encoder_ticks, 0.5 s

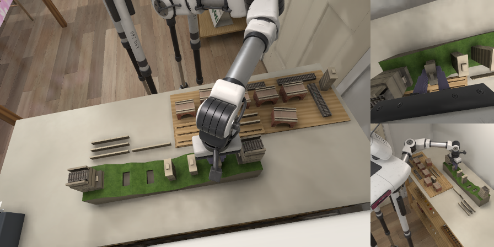R joints -25 106 95 87 75 86 -37, 779 -182 101, 2 0 -100, -40 -92 -1, 21. Torso joints 580. Base. Camera 932 -302 670, -46 16 -87, 52 85 -12
1761,3254,3125,3039,2898,3022,1627,21,580,0,0,2048

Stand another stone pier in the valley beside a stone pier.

1762,3245,3132,3038,2902,3015,1627,17,580,0,0,2048
